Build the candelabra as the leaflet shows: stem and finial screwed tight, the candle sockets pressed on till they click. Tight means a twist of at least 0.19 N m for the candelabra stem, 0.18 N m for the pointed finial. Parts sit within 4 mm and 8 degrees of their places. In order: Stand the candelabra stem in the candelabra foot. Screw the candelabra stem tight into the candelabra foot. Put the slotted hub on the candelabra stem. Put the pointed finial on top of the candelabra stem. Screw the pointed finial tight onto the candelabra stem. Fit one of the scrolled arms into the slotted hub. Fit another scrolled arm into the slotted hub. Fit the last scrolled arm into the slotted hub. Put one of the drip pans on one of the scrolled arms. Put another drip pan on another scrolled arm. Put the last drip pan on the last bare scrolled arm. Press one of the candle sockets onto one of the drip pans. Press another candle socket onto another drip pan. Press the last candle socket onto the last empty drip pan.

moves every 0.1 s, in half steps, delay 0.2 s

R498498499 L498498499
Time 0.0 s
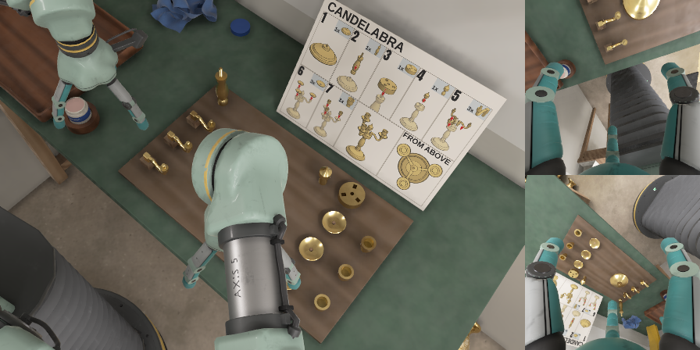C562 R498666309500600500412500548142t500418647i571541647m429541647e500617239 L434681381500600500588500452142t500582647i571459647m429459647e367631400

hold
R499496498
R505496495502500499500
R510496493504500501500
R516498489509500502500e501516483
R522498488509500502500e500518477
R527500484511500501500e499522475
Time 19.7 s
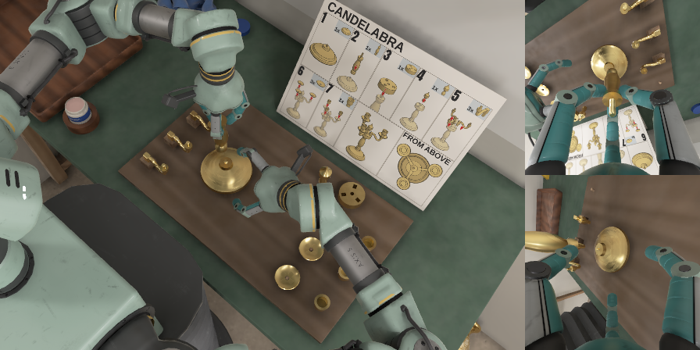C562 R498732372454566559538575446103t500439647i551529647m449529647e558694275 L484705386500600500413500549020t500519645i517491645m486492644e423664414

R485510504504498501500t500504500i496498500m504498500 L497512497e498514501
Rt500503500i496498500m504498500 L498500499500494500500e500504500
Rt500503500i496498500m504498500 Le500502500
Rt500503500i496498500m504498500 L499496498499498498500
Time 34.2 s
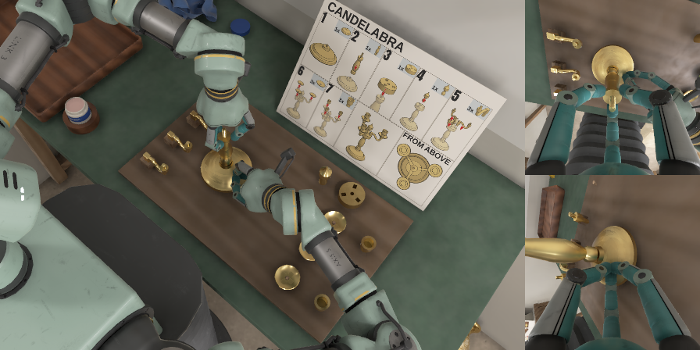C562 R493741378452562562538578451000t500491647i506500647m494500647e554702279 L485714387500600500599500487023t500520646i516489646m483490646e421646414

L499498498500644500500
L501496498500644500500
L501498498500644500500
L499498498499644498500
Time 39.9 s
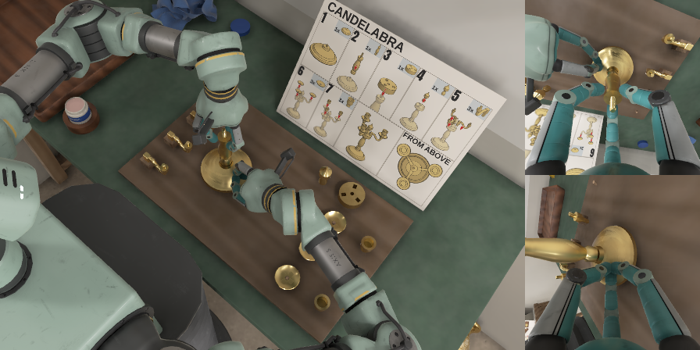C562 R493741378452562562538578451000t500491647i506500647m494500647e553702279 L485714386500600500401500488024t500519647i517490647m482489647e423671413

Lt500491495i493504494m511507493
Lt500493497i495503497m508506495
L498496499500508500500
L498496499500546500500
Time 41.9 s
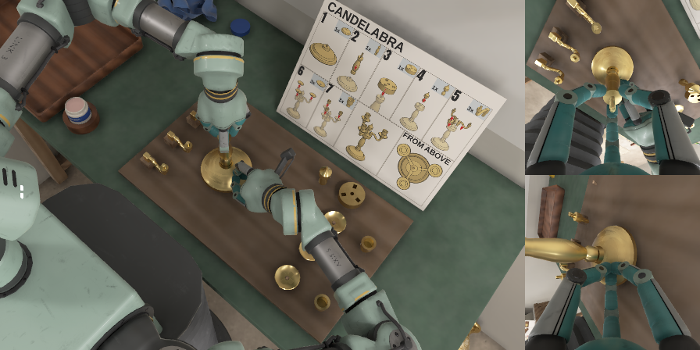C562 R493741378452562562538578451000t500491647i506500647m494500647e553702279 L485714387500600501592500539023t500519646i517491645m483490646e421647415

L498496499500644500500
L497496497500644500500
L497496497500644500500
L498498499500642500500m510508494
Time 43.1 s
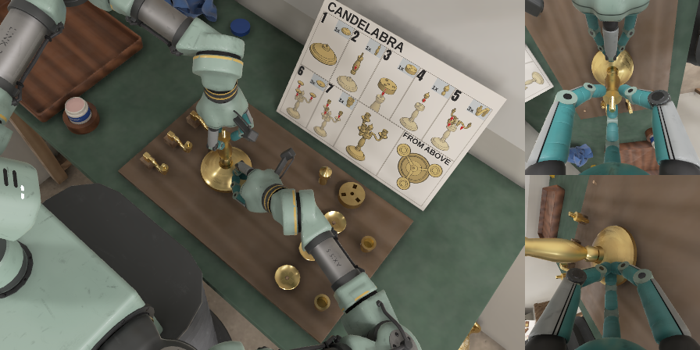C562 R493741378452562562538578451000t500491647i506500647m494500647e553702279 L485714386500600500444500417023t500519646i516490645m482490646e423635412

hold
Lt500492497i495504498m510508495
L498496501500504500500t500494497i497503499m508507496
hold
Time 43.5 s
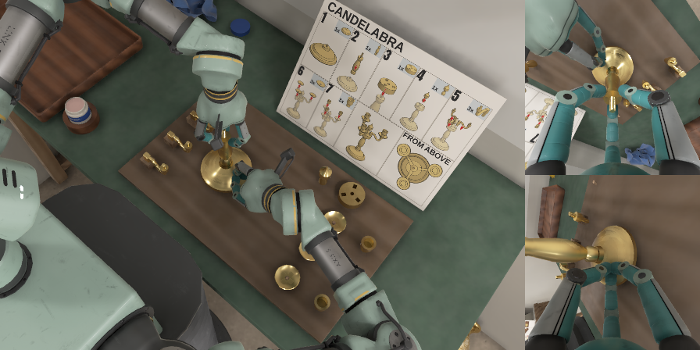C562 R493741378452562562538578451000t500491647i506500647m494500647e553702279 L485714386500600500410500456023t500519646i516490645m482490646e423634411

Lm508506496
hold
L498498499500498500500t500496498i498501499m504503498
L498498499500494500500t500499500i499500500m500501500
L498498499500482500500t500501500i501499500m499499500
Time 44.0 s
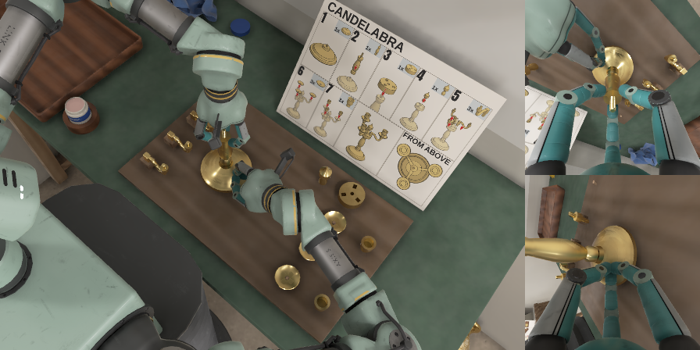C562 R493741378452562562538578451000t500491647i506500647m494500647e553702279 L485714386500600500410500457024t500519646i517490646m482490646e423634411

L498498501500464500500t500503500i503499500m498499500
L498498501500436500500t500504500i504498500m497499500
L499498498500404500500t500505500i504497500m496498500
L499498498500380500500t500504500i503498501m497498500
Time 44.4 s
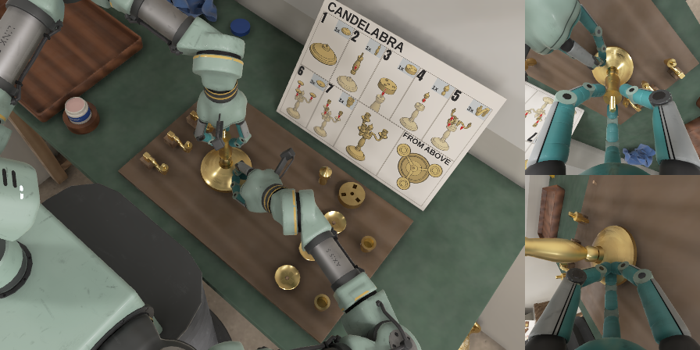C562 R493741378452562562538578451000t500491647i506500647m494500647e553702279 L485714387500600500417500445028t500522646i518489646m480489646e423634412

L499498498500368500500t500503500i503499501
L498498499500362500500
L498498501500362500500
L496498499500362500500i501499500
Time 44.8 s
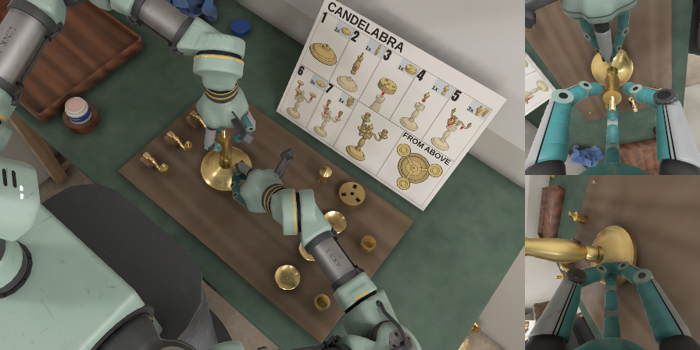C562 R493741378452562562538578451000t500491647i506500647m494500647e553702279 L485714386500600500471500404037t500526646i522487646m477487646e423637412

L498498501500362500500
L498498499502362499500e498530507
L498498499500362500500
L498498499500362500500
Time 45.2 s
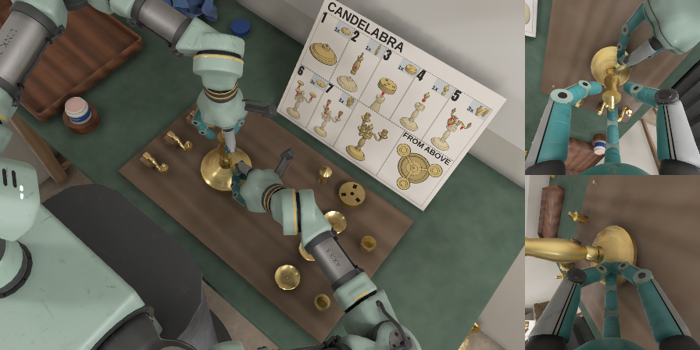C562 R493741378452562562538578451000t500491647i506500647m494500647e553702279 L485714386500600500551500414038t500527646i523486647m477487646e422641413

L498498499500362500500
L499498498500362500500
L498500499500362500500
L498498501500362500500
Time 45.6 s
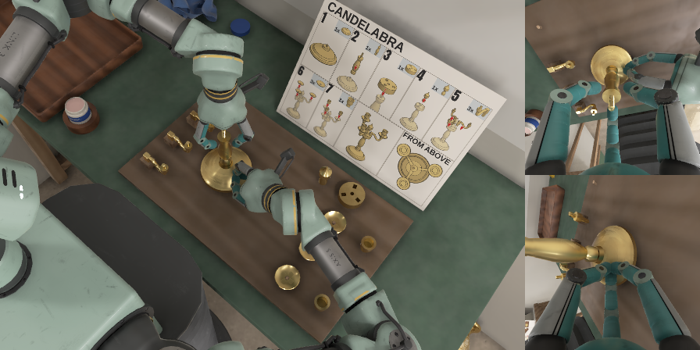C562 R493741378452562562538578451000t500491647i506500647m494500647e553702279 L485714386500600500598500478038t500527646i524486647m477487646e421646414

L498498499500362500500
L498498499500362500500
L498498499500362500500
L498498501500362500500
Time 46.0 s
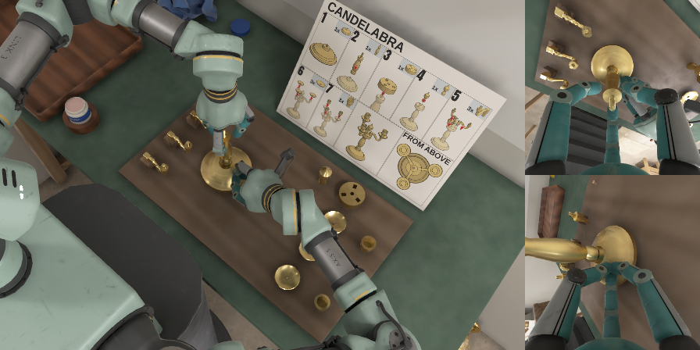C562 R493741378452562562538578451000t500491647i506500647m494500647e553702279 L485714386500600500582500557038t500527646i524486647m477487646e421650415

L498498501501362502500
L498498501501362502500
L499498498500362500500
L499498498500362500500e507546496
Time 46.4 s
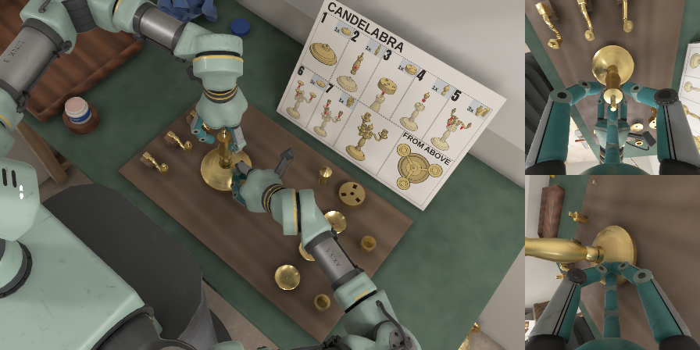C562 R493741378452562562538578451000t500491647i506500647m494500647e553702279 L485714387500600500504500600038t500527646i524486647m477487646e421656415

L499498498500362500500
L498498499500362500500
L498500499500362500500
L498500499500364500500
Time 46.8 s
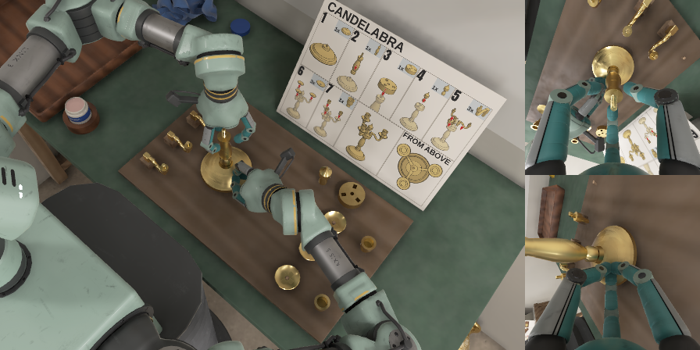C562 R493741378452562562538578451000t500491647i506500647m494500647e553701279 L485714387500600500437500578038t500527646i524486647m477487646e422663415

L499498498500364500500
L500498500500388500500
L498498499500430500500
hold
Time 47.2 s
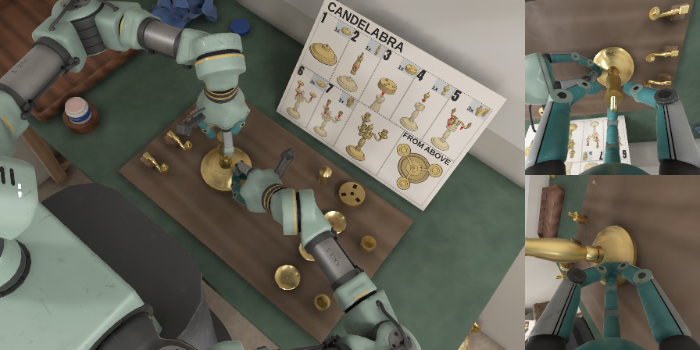C562 R493741378452562562538578451000t500491647i506500647m494500647e553701279 L485714386500600499400500501038t500527646i524486647m477487646e423670414

hold
L498498501
hold
Lt500496500i497502500m503502500
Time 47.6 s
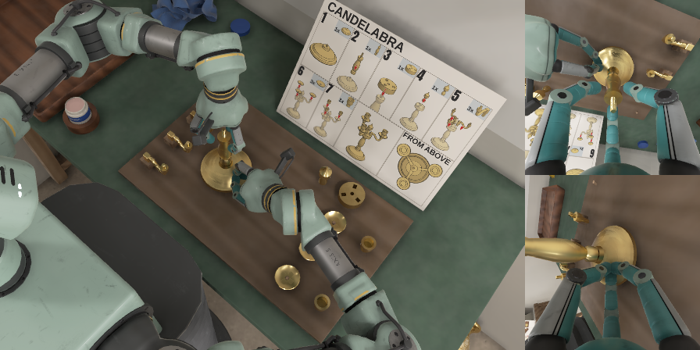C562 R493741378452562562538578451000t500491647i506500647m494500647e553701279 L485714386500600499401500488038t500527646i524486647m477487646e423671413

Lt500488500i490506500m510506500
Lt500488500i490506500
Lt500497500i497502500m503501500
Lt500498498i497501498m505503497
Lt500494496i493504495m509506494
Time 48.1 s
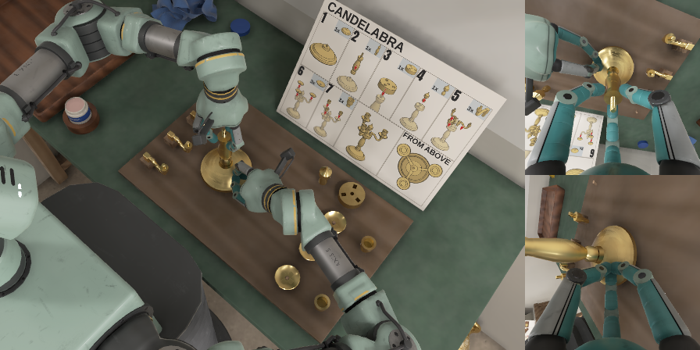C562 R493741378452562562538578451000t500491647i506500647m494500647e553701279 L485714386500600500401500488025t500520648i517490647m481489648e422671413

L499498498500508500500i494504496m508506495
L498496499500546500500t500494497i495503497
L498496499500592500500
L498496499500626500500i496503498m508504496
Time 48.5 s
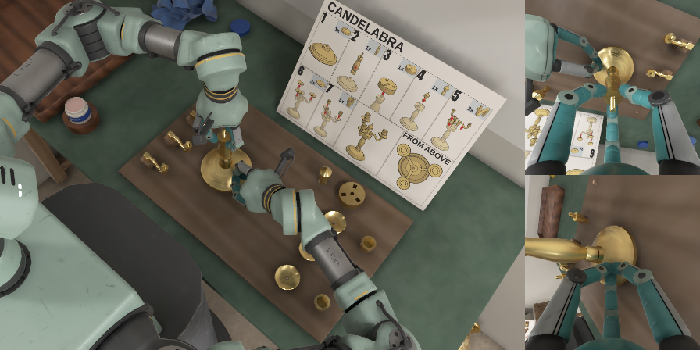C562 R493741378452562562538578451000t500491647i506500647m494500647e553701279 L485714386500600500400500491024t500520646i516491646m482490646e423670414

L499496498500638500500
L499496498500642500500
L498496499500642500500t500493497i495504497m509505496
L498496499499644498500t500492496i494504496m510505495
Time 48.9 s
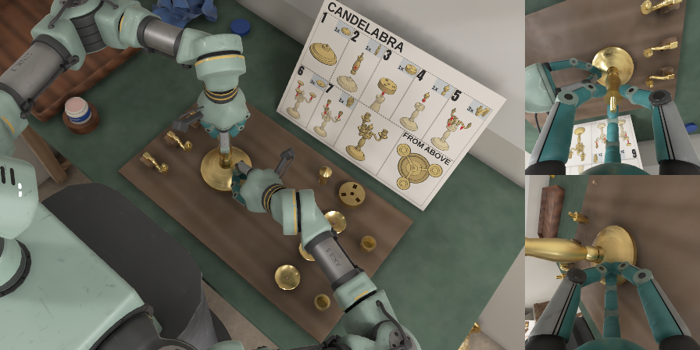C562 R493741378452562562538578451000t500491647i506500647m494500647e553701279 L485714387499600500425499566024t500520646i516491646m482490646e422663415

L498496499499644498500t500491496i492504496m511506495
L499496498500644500500
L499496498500644500500i493504497e500470500
L499494498500642500500
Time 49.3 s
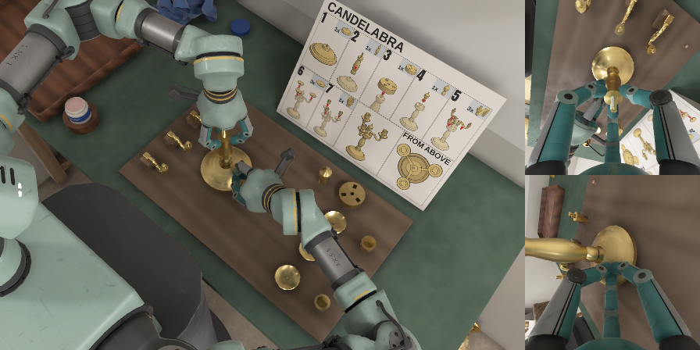C562 R493741378452562562538578451000t500491647i506500647m494500647e553701279 L485714387500600500490500599023t500520646i516491645m482490646e421656415

L499494498500642500500
R498506499 L499494498500644500500
L499496496500644500500
L499496496500644500500
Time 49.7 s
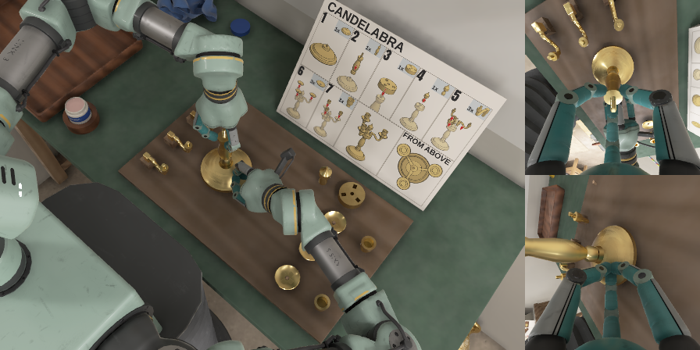C562 R493741378452562562538578451000t500491647i506500647m494500647e553701279 L485714387500600501568500573023t500520646i517491646m483490646e421650415

L499496496500644500500t500491496i492504496m509507495
L499496496500644500500
L499496496498644501500
L499496496498644501500
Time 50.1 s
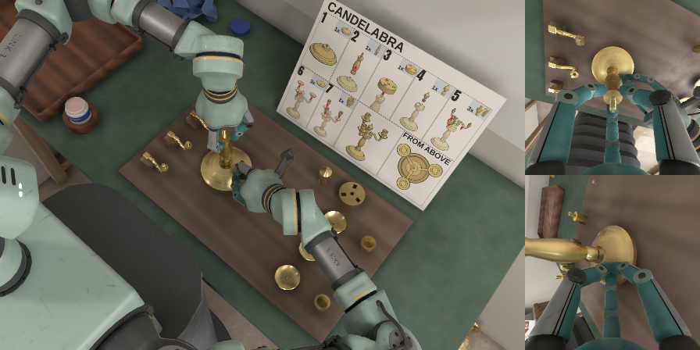C562 R493741378452562562538578451000t500491647i506500647m494500647e553701279 L485714387500600501599500486023t500520646i517491646m483490646e421645414

L499496496498644501500
L497496497500644500500
L497496497500642500500m509509495
L497496497500642500500
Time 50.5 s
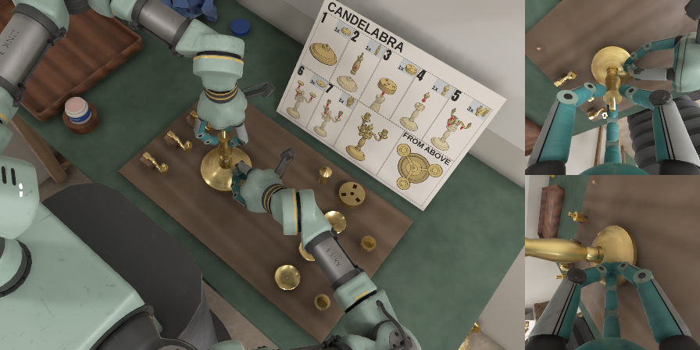C562 R493741378452562562538578451000t500491647i505500647m494500647e553701279 L485714387500600500563500423023t500519646i517490646m483490646e422640413

L498496499500644500500
L498496499500644500500
L496496499500644500500
L497496497500644500500
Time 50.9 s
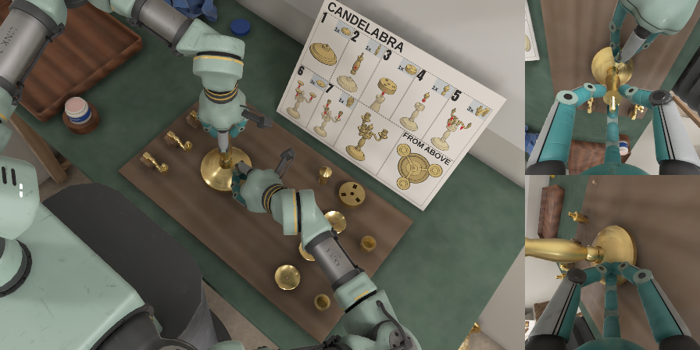C562 R493741378452562562538578451000t500491647i506500647m494500647e553701279 L485714387500600500484500401023t500519646i516490645m482490646e423636412

L498496499500636500500
L498496499500596500500
Li494506497m511508494
Lt500493497i496505498m509506495
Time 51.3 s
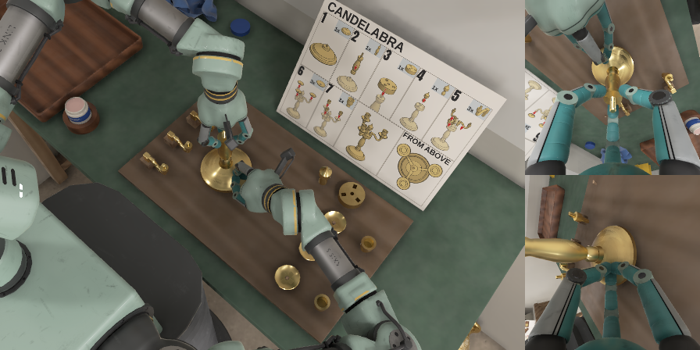C562 R493741378452562562538578451000t500491647i506500647m494500647e553701279 L485714386500600500413500450023t500519646i516490645m482491646e423633411

L498496499500504500500t500494498i498504499m507505496
hold
hold
L498496499500496500500t500497498i498502499m504503498
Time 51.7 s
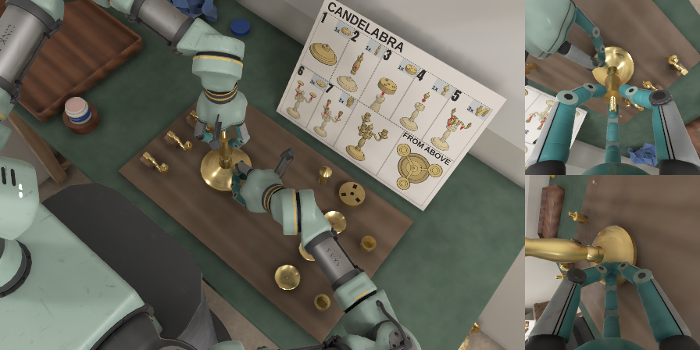C562 R493741378452562562538578451000t500491647i506500647m494500647e553701279 L485714386500600500410500456024t500520646i516490646m482490646e423633411

L498496499500490500500t500500499i499500500m501500500
L498496499500474500500t500502500i501499500m499499500
L498496499500452500500t500503500i503499500m498499500
L496498501500416500500t500504500i504498499m497499499e497520505
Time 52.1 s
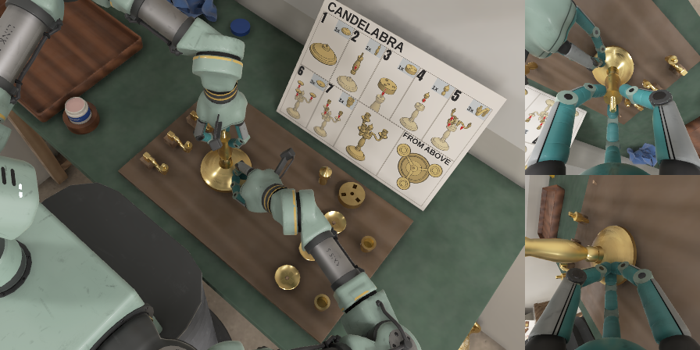C562 R493741378452562562538578451000t500491647i506500647m494500647e553701279 L485714386500600500413500451026t500521646i517490646m481489647e423633411

L496498501500386500500i504498500m497499500
L496500501500368500500t500502500m498499500
L498498501500360500500t500502501i503499501
L498500501500358500500i502499501
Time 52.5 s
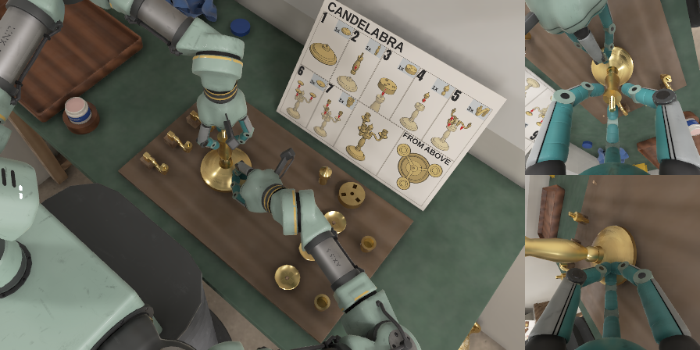C562 R493741378452562562538578451000t500491647i506500647m494500647e553702279 L485714386500600500445500416033t500524646i520488646m478488646e422636412

L498498499500358500500m499499500
L498498499500358500500t500501500i501499500
L498498499500358500500
L496500499500358500500
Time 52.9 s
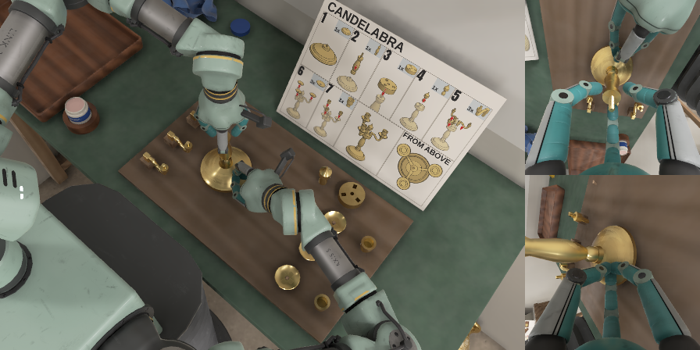C562 R493741378452562562538578451000t500491647i506500647m494500647e553702279 L485714386500600500526500403036t500526647i522487647m477487646e422639413

L498498499500358500500
L498498499502358499500
L498498499502358499500
L498498499502356499500
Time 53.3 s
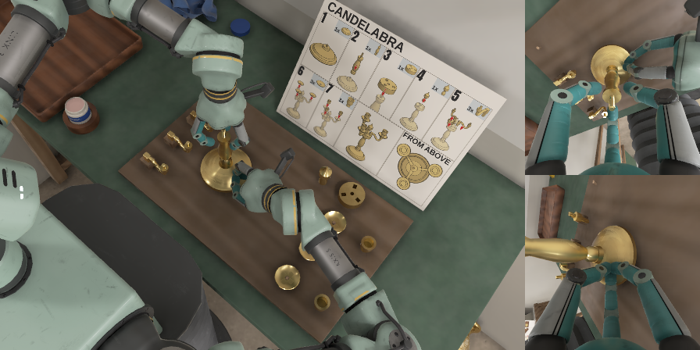C562 R493741378452562562538578451000t500491647i506500647m494500647e553702279 L485714386500600500589500455038t500527647i523487646m477487646e421644414

L498498499500356500500
L499498498500358500500
L499498498500358500500
L499498498500358500500e504540501
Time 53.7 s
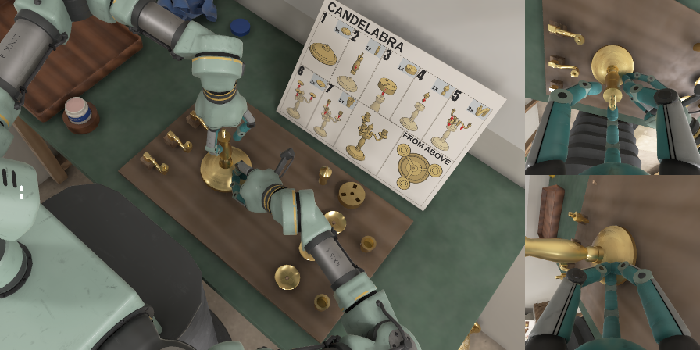C562 R493741378452562562538578451000t500491647i506500647m494500647e553702279 L485714386500600500588500547038t500527647i523487646m477487646e421648415

L499498498500358500500
L500498500500358500500
L501498502500366500500
L498498501500404500500
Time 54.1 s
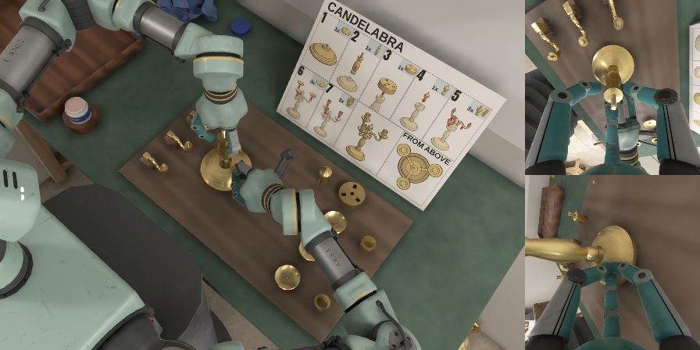C562 R493741378452562562538578451000t500491647i506500647m494500647e554702279 L485714386500600500533500594038t500527647i523487646m477487646e421655415

hold
L498498499500482500500
hold
hold
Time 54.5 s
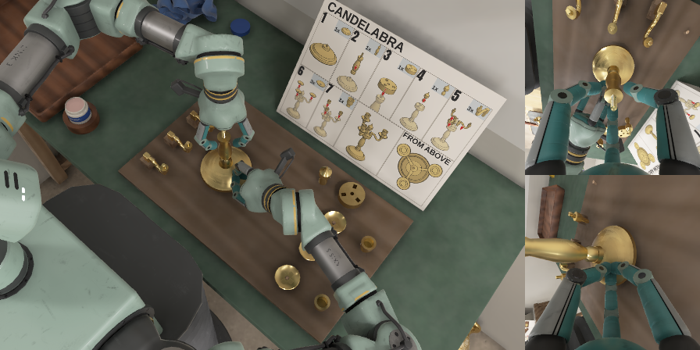C562 R493741378452562562538578451000t500491647i506500647m494500647e554702279 L485714386500600500482500598038t500527647i523487646m477487646e421658415

hold
Lt500492500i493504500m507504500
Lt500488500i490506500m510505500
Lt500488500i490506500m510506500
Lt500498498i498501498m502501498
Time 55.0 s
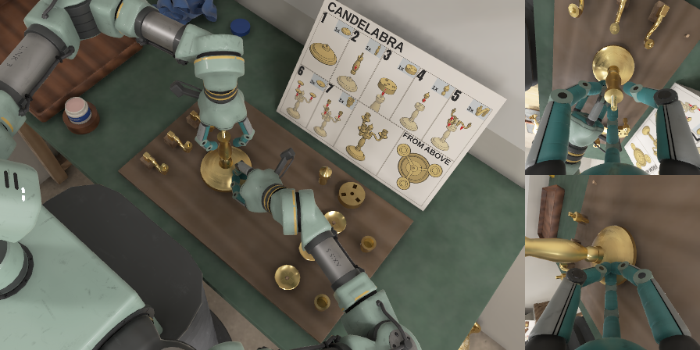C562 R493741378452562562538578451000t500491647i506500647m494500647e554702279 L485714386500600500481500598031t500523647i520488647m479488646e421658415

Lt500489493i488507491m512507492
Lt500480487i477514483m523514483
Lt500476486i474516481m526516481
hold
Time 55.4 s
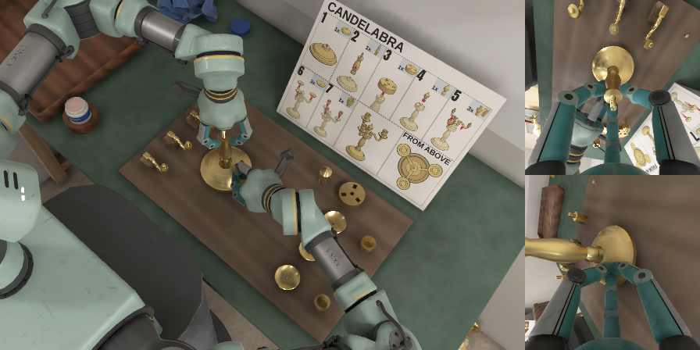C562 R493741378452562562538578451000t500491647i506500647m494500647e554702279 L485714387499600500481500598023t500520646i516490645m484490645e421658415

L499496498500524500500i475515482
L498496499500568500500
L498496499500608500500
L498496499499630498500
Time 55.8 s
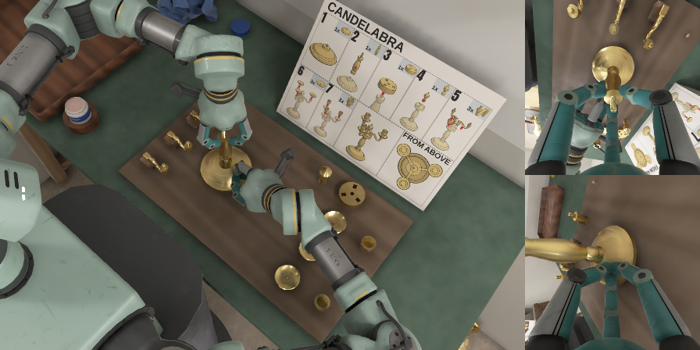C562 R493741378452562562538578451000t500491647i506500647m494500647e554702279 L485715387499600500488500599021t500520646i515491645m484491645e421657415

L498496499499636498500
L498496499500638500500
L499494498500638500500
L499494496500638500500
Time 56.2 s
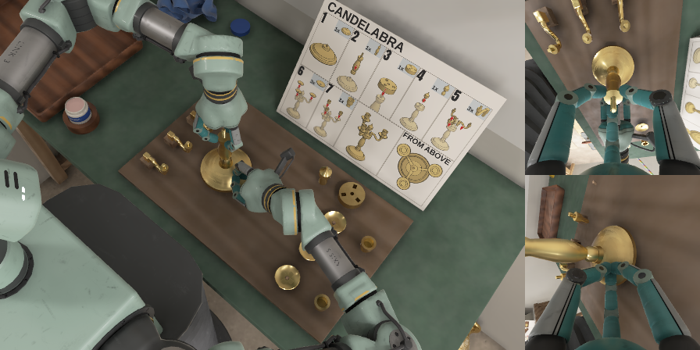C562 R493741378452562562538578451000t500491647i506500647m494500647e554702279 L485715387500600500567500575021t500520646i515491645m484491645e421651415

L499494496500638500500
L499494496500640500500
L499494496500630500500
L499494496499612498500
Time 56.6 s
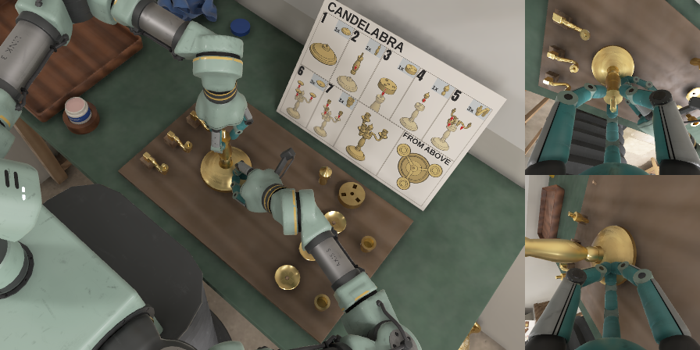C562 R493741378452562562538578451000t500491647i505500647m494500647e554702279 L485715387500600500599500512021t500519645i515490645m484491645e421645414

L498494494500596500500t500478488i478518483
L496494495500588500500i480521483m528512482
L496494495500572500500
L496494495498544501500i483525483m530507482
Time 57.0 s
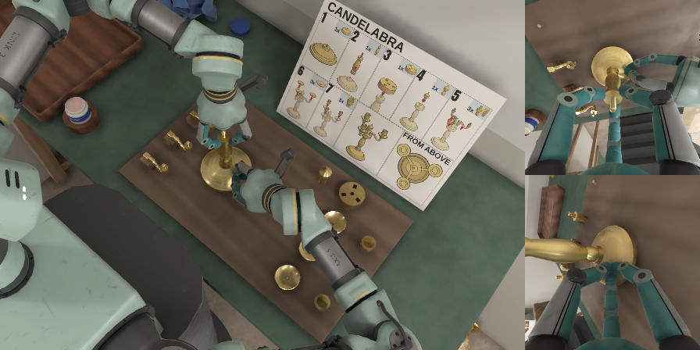C562 R493741378452562562538578451000t500491647i505500647m494500647e554702279 L485715387500600501586500449021t500519645i511486644m482496645e421642414

Li484527483m529505483
L499494498500506500500i484529482m528503483
hold
Li484531482m528502484
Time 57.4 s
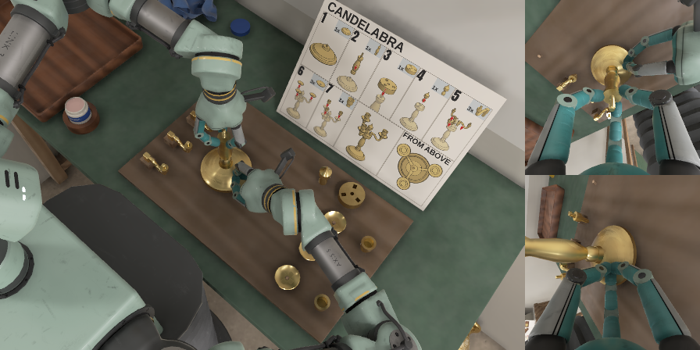C562 R493741378452562562538578451000t500491647i505500647m494500647e554702279 L485715386500600500571500429021t500519645i511484644m484497644e421641413

L499494498500504500500i485531482m528501484
L499494498500520500500t499478488i485532481m529500484
L499494498500540500500
L499494498500554500500t499478487i486534480m529498484
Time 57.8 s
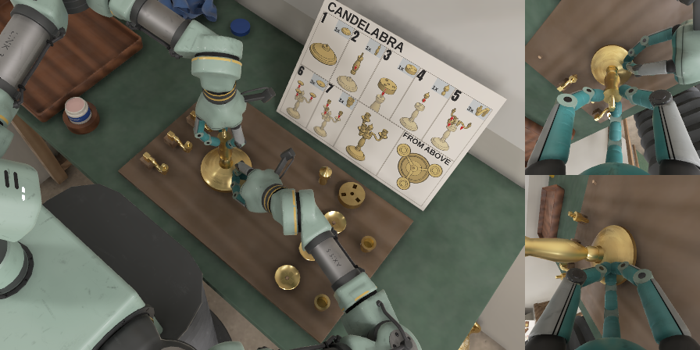C562 R493741378452562562538578451000t500491647i505500647m494500647e554702279 L485715386500600500569500427021t500519645i511485644m484497644e421641413

L499494496500556500500
L499494496500542500500t499478488i486536480m529497485
Lt499478488m529495485
R498506499 Lt499479488i485537479m526494486
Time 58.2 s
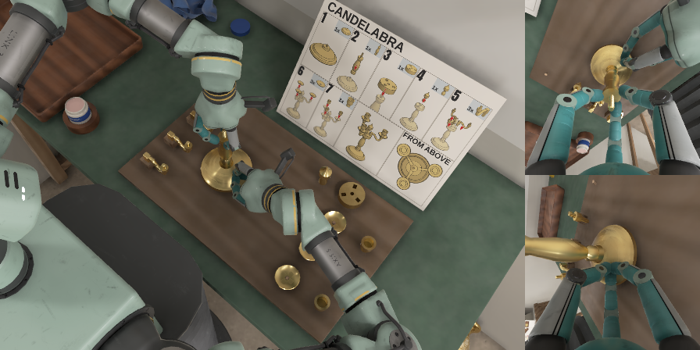C562 R493741378452563562538578451000t500491647i505500647m494500647e554702279 L485715386500600500544500410019t500518645i513483645m487497643e422640413

hold
Lt499479488m522499487
hold
L503496497t499489495i488520491m510502495
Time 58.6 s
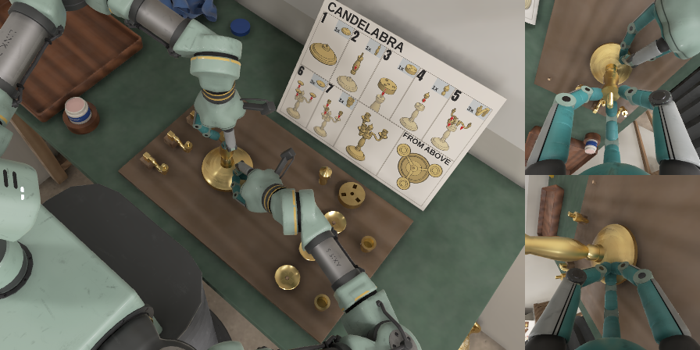C562 R493741378452563562538578451000t500491647i505500647m494500647e554702279 L484715387500600500542500409019t500518645i514484645m490492643e421639413

Lt500499500i499500500m500501500
R499498496 Lt500501500i501499500m499500500
R502484491 Lt500503500i502500500m498499500
R506470486 Lt500504500i503500500m498499500
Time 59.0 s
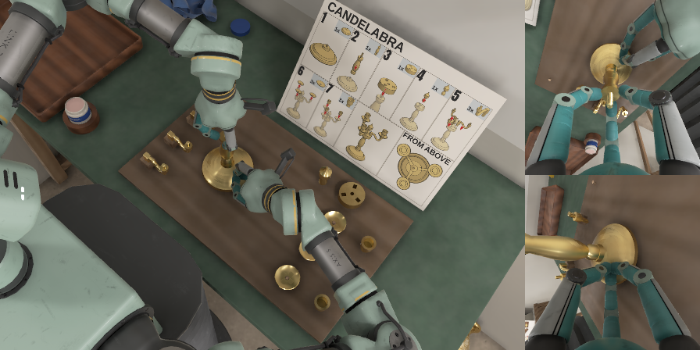C562 R493741377452563561538578450000t500491647i506501647m494501647e554702279 L485714386500600500541500409024t500519645i515481646m488491644e422639413

R512456482 Lt500508500i507500500m492496501
R513454480 L498492499t500507501i509500500m488495502
R512458482 L496478499t500506501i508503501m489495502
R505470488 L496464501i505503501
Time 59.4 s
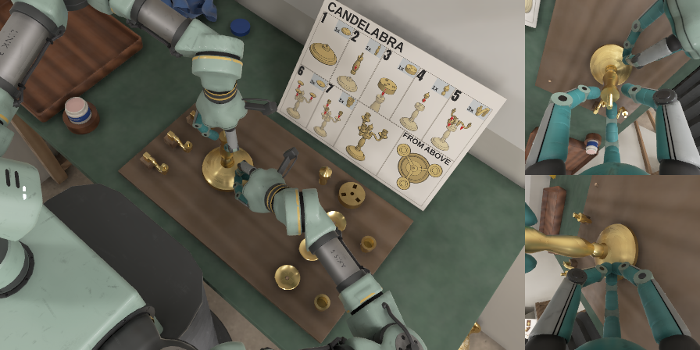C562 R495736375452563561538578450000t500492647i505502647m494502647e556699277 L485714386500600500541500409036t500526645i521481646m481488645e422639413

L498454501i502503501
R499492498 L498452499m499500501
L498454499i500501500
L498464499
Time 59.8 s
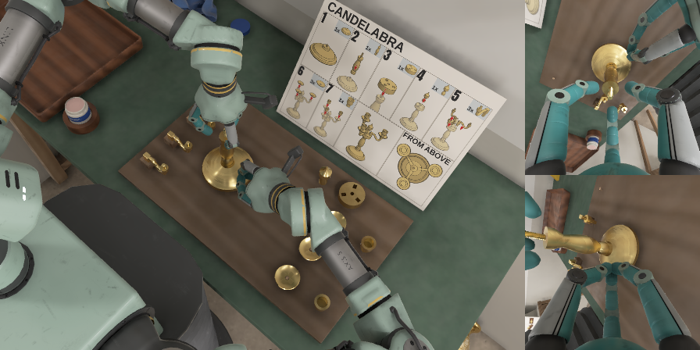C562 R496732374452563561538578450000t500492647i505502647m494502647e557697276 L485707386500600500541500409044t500529646i526484647m474485646e421635412

hold
hold
R498498499
L498498499
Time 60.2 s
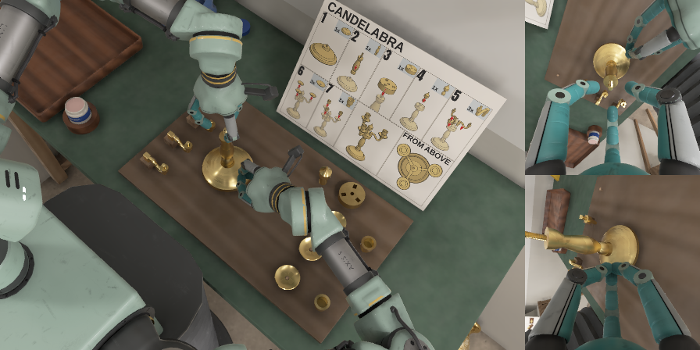C562 R496732374452563561538578450000t500492647i505502647m494502647e557696276 L485703387500600500542500409044t500529646i526485647m474485647e420632412

hold
R499494498t500511494i486493491 L498494499t500497501i496503500m504502500
R512482499500496494500t500499498i498500496m503500496 L498474499496494495500t500496501m505503500
R531466498499492488500t500477501i520513501m480513501 L496450499495488489500t500495500i496503500
R557458495496488478500t500466500i531519500m469519500 L494418502490478480500t500494500i495503500m505503500
R577458493492482471500t500464500i534521500m466521500 L488398503489472474500t500494500i495503500m505503500
